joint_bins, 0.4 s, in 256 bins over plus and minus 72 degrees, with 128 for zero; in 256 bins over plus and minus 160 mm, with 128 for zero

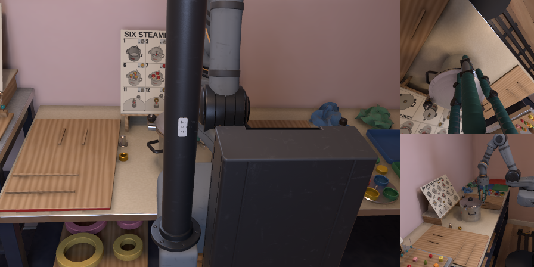R joints -20 22 16 139 -7 29 87, 452 44 184, 1 0 -100, -99 12 -1, 43. Torso joints 811. Base. Camera -600 219 864, 83 -12 -54, -11 -99 7

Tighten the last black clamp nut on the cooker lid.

135 116 127 130 128 127 85 85 128 128 128 128
